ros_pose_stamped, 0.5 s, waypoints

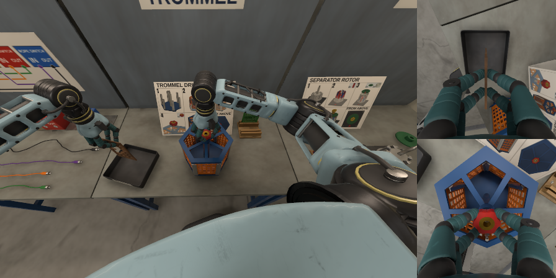R 437 -123 233, 0 0 -100, 20 -98 0, 23, tips 19 -19 130, 19 20 130, -19 19 131, -19 -18 130. L 520 239 241, 0 0 -100, 83 -56 0, 0, tips 19 6 131, 19 -8 130, -19 -8 130, -19 6 130. Base. Camera 121 -23 695, 52 -18 -83, -33 -94 0
right_pose: {position: {x: 0.4366, y: -0.1231, z: 0.2329}, orientation: {x: 0.995, y: 0.101, z: -0.002, w: 0.001}}
right_gripper: {position: 0.0231}
right_thumb: {thumb_x: 0.0188, thumb_y: -0.0192, thumb_z: 0.1299}
right_index: {index_x: 0.0186, index_y: 0.0201, index_z: 0.1303}
right_middle: {middle_x: -0.0186, middle_y: 0.0187, middle_z: 0.1307}
right_ring: {ring_x: -0.0186, ring_y: -0.0176, ring_z: 0.1304}
left_pose: {position: {x: 0.5202, y: 0.2393, z: 0.2412}, orientation: {x: 0.883, y: 0.469, z: 0.000, w: 0.001}}
left_gripper: {position: 0.0000}
left_thumb: {thumb_x: 0.0186, thumb_y: 0.0060, thumb_z: 0.1310}
left_index: {index_x: 0.0186, index_y: -0.0082, index_z: 0.1304}
left_middle: {middle_x: -0.0186, middle_y: -0.0081, middle_z: 0.1305}
left_ring: {ring_x: -0.0186, ring_y: 0.0061, ring_z: 0.1301}
base: {forward: 0.0000, left: 0.0000, turn_left: 0.000}

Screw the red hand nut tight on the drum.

right_pose: {position: {x: 0.4370, y: -0.1223, z: 0.2324}, orientation: {x: 0.995, y: 0.103, z: -0.002, w: 0.000}}
right_gripper: {position: 0.0477}
right_thumb: {thumb_x: 0.0189, thumb_y: -0.0310, thumb_z: 0.1310}
right_index: {index_x: 0.0186, index_y: 0.0327, index_z: 0.1305}
right_middle: {middle_x: -0.0186, middle_y: 0.0324, middle_z: 0.1309}
right_ring: {ring_x: -0.0186, ring_y: -0.0319, ring_z: 0.1305}
left_pose: {position: {x: 0.5205, y: 0.2397, z: 0.2412}, orientation: {x: 0.882, y: 0.472, z: 0.002, w: -0.001}}
left_thumb: {thumb_x: 0.0186, thumb_y: -0.0079, thumb_z: 0.1242}
left_index: {index_x: 0.0186, index_y: 0.0154, index_z: 0.1169}
left_middle: {middle_x: -0.0186, middle_y: 0.0148, middle_z: 0.1175}
left_ring: {ring_x: -0.0186, ring_y: -0.0150, ring_z: 0.1179}
base: {forward: -0.0004, left: 0.0000, turn_left: 0.000}
